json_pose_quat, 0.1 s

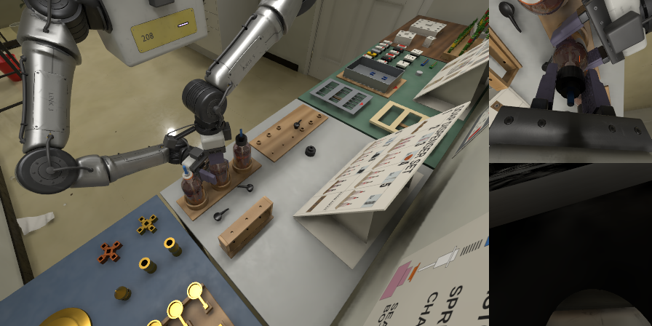R 429 -121 68, 97 26 0, -26 97 0, 55. L 431 -121 149, -1 0 -100, -87 50 1, 34. Base. Camera 789 -329 608, -47 41 -78, 69 73 -3
{"right": {"position": [0.429, -0.121, 0.068], "rotation": [0.700, -0.094, 0.702, 0.092], "gripper": 0.055}, "left": {"position": [0.431, -0.121, 0.149], "rotation": [0.002, 0.502, -0.865, -0.002], "gripper": 0.034}, "base": [0.000, 0.000, 0.000]}

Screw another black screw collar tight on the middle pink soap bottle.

{"right": {"position": [0.430, -0.121, 0.068], "rotation": [0.699, -0.094, 0.703, 0.093], "gripper": 0.046}, "left": {"position": [0.431, -0.121, 0.143], "gripper": 0.024}}
